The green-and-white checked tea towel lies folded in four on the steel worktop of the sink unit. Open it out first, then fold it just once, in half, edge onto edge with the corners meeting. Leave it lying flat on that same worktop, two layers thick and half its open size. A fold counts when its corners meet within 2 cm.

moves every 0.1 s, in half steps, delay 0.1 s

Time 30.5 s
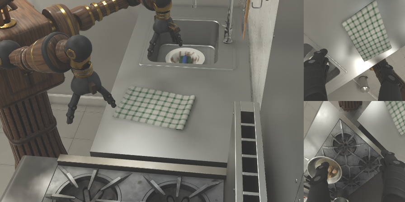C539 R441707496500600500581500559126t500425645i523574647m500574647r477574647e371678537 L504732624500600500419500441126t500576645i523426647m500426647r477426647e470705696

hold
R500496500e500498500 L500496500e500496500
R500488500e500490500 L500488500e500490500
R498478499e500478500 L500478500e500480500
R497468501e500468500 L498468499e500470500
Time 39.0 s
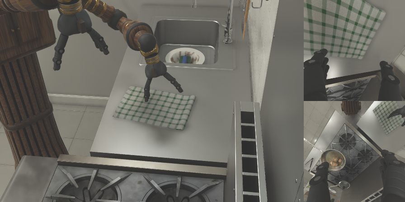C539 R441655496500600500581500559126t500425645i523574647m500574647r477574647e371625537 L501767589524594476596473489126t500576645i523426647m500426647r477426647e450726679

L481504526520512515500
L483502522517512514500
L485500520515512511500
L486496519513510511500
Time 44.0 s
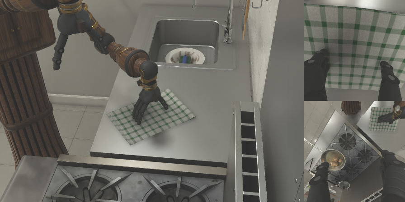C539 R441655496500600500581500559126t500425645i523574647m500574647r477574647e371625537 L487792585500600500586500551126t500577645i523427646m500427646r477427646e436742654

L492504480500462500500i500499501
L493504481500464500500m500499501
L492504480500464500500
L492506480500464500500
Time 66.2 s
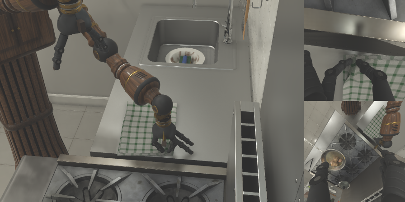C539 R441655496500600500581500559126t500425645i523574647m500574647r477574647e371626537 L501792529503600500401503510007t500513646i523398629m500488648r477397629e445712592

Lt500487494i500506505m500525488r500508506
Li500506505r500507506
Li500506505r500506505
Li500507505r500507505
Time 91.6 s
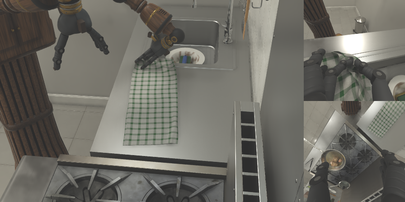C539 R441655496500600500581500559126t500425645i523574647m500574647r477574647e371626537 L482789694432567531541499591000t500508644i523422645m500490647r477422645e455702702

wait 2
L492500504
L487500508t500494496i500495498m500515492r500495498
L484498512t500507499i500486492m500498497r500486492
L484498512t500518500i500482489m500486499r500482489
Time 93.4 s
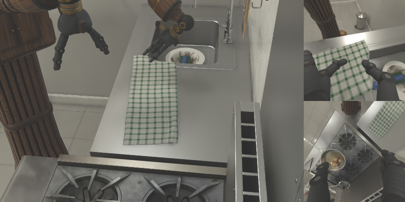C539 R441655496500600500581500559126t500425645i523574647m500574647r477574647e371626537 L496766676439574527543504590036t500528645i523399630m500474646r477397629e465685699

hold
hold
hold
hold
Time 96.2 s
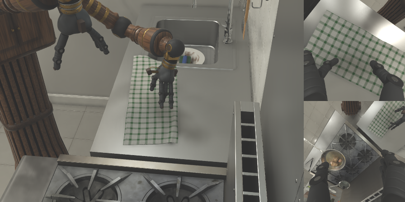C539 R441655496500600500581500559126t500425645i523574647m500574647r477574647e371626537 L494772591464593488461497592079t500549645i523399630m500452647r477397629e456727660

L491508462511468493500
L491508462511468493500
L493508462511468493500
L491510462511466493500
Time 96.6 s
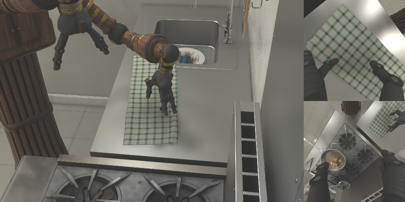C539 R441655496500600500581500559126t500425645i523574647m500574647r477574647e371626537 L492774582472595488439492579079t500549645i523399630m500452647r477397629e452731653

L491508462511466493500
L491508462511466491500
L491508462511466491500
L491508462509464490500
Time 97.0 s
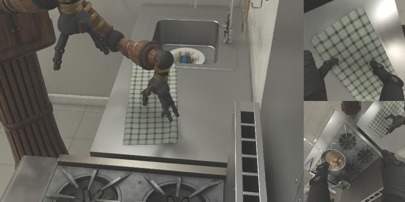C539 R441655496500600500581500559126t500425645i523574647m500574647r477574647e371626537 L491776574480598490420490559079t500549645i523399630m500452647r477397629e448735644

L492508460509464490500
L492510460509466490500
L491510462509468490500
L491508462509468490500
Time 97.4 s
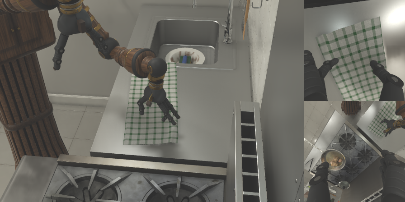C539 R441655496500600500581500559126t500425645i523574647m500574647r477574647e371626537 L489779565489599493407492535079t500549645i523399630m500452647r477397629e442738634

L491510463509470492500
L493512464507474492500
L493522468505478491500
L493530475504484493500
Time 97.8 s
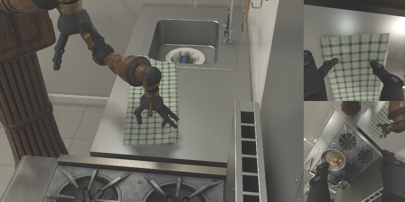C539 R441655496500600500581500559126t500425645i523574647m500574647r477574647e371626537 L488781557497600498401497512079t500549645i523399630m500452647r477397629e436738623

L496540486503490497500
L499544497
L499538502
L499528502
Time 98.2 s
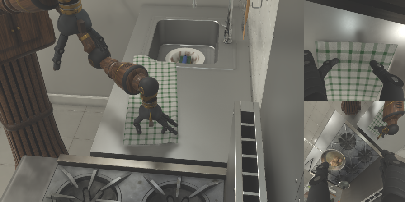C539 R441655496500600500581500559126t500425645i523574647m500574647r477574647e371626537 L487790553499600501400499503079t500549645i523399630m500452647r477397629e433739619

L500514500
L496506499
L486506491500504500500
L476506484499508502500
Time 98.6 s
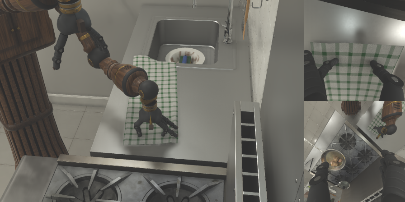C539 R441655497500600500581500559126t500425645i523574647m500574647r477574647e371626537 L487793553500600500400500503080t500549645i523399630m500452646r477397629e433739619

L471506480499508502500
L469506479499508502500m500501501
L468506481501508503500t500501500
L468506481501508503500
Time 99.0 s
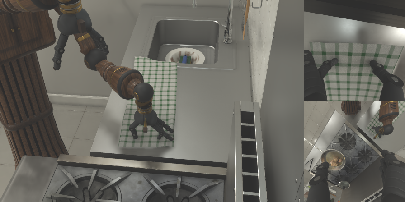C539 R441655496500600500581500559126t500425645i523574647m500574647r477574647e371626537 L482793549500600499400501509080t500549645i523399630m500451646r477397629e429740617

L469506479501508503500t500502500m500502501
L471506480501506503500m500503501
L481506488499504502500t500503500
L491504495
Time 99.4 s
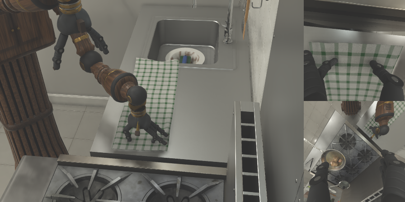C539 R441655497500600500581500559126t500425645i523574647m500574647r477574647e371626537 L476793545501600500401501514081t500549645i523399630m500450646r477397629e424740613

L496492501m500503501
L497478501m500503501
L500466500t500500501m500501500
L496462499t500499500m500499499
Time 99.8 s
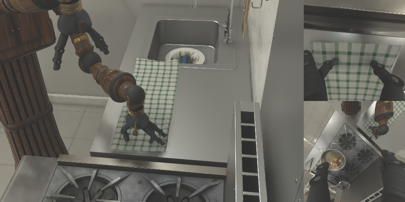C539 R441655496500600500581500559126t500425645i523574647m500574647r477574647e371626537 L474791544500600500401500515080t500551645i523399630m500453647r477397629e423740613

L476456490497502503500
L457452482494504506500
L466470487496504505500
hold
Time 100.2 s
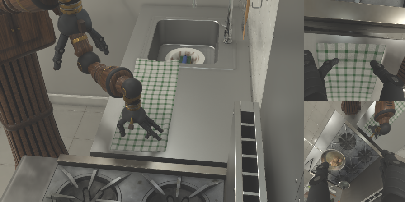C539 R441655496500600500581500559126t500425645i523574647m500574647r477574647e371626537 L470781542498600497401498516080t500550645i523399630m500452646r477397629e422740612

hold
hold
hold
L499498502
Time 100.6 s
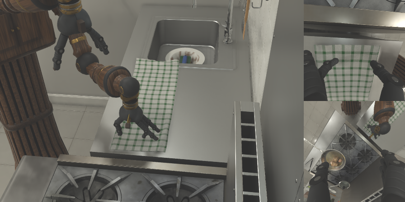C539 R441655496500600500581500559126t500425645i523574647m500574647r477574647e371626537 L468780541497600497402497517080t500550645i523399630m500452646r477397629e421740611

L496498501498508499500t500492500m500509500
L489500501496522501500t500488500m500512500
L487502502493530502500m500512500
L487502502493532502500t500492500m500512500
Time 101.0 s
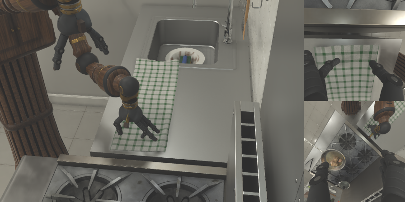C539 R441655496500600500581500559126t500425645i523574647m500574647r477574647e371626537 L467780541496600496403497525069t500545645i523399630m500458646r477397629e420741612

L487502502495534503500t500489500m500512500
L487500502493534502500t500489500m500512500
L487500502493532502500t500488500m500510500
L487502502493532502500t500489500m500505500
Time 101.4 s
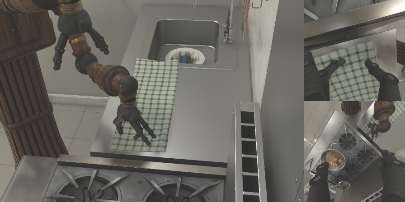C539 R441655496500600500581500559126t500425645i523574647m500574647r477574647e371626537 L464781542493599492413498549044t500534645i523399630m500472647r477397629e419742614

L487502502493532502500t500495500m500504500
L487500502493532502500t500499500m500501500
L487500502494532500500t500496499i500500499m500507498r500501501
L487502502492532499500t500498500i500499499m500501500r500501500
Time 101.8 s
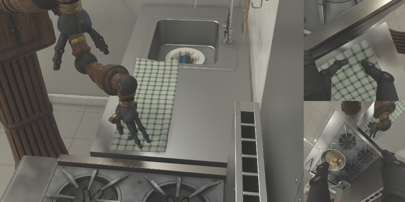C539 R441655496500600500581500559126t500425645i523574647m500574647r477574647e371626537 L461781542489599489428500569030t500525645i523399630m500478646r477397629e418743616

L485502501492532499500t500495499i500499499m500506499
L487502502492532499500t500500501i500497497m500498501r500499499
L487500502492530499500t500499500i500496496r500496496
L487502502494528500500t500501500r500496496
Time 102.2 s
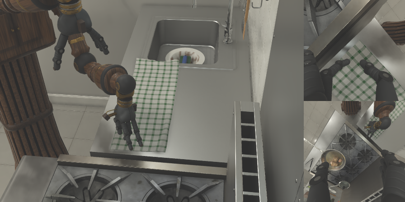C539 R441655496500600500581500559126t500425645i523574647m500574647r477574647e371626537 L458782542487598486447505585023t500522645i523400632m500482646r477401632e417744618

L485502501494530500500r500496496
L487502502494530500500r500498498
L487500502496528499500
L489502501498528499500
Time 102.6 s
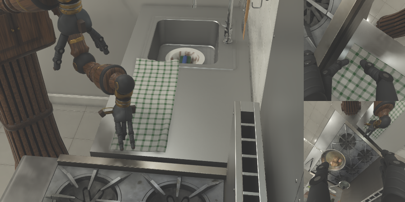C539 R441655496500600500581500559126t500425645i523574647m500574647r477574647e371626537 L455782543484597484468510594026t500523645i523400632m500479646r477400632e416745619

L487504500501528503500
L487506500506526506500
L485512500510526507500
L482520498515526511500
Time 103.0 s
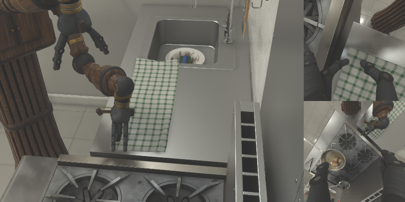C539 R441655496500600500581500559126t500425645i523574647m500574647r477574647e371626537 L452783543479597489488508599026t500523645i523400632m500479646r477401632e415744617

L484518499514518509500
L491508501507508504500r500497498
L497500501
Lr500496496
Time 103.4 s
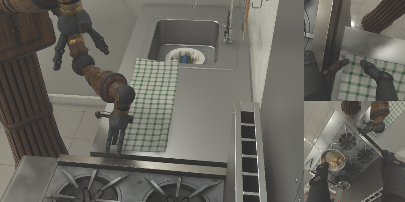C539 R441655496500600500581500559126t500425645i523574647m500574647r477574647e371626537 L449787543472596501502499600026t500523645i523400632m500479646r477401632e416742612

Lr500498498
hold
L500502500
L504512501
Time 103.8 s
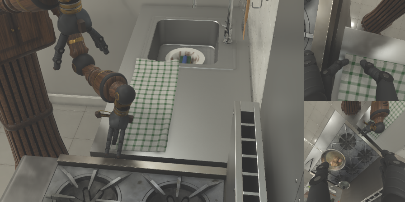C539 R441655496500600500581500559126t500425645i523574647m500574647r477574647e371626537 L449786543472596501502499600026t500523645i523400632m500479646r477398629e416742612

L508522502
L506522502
L501518503
L499516502
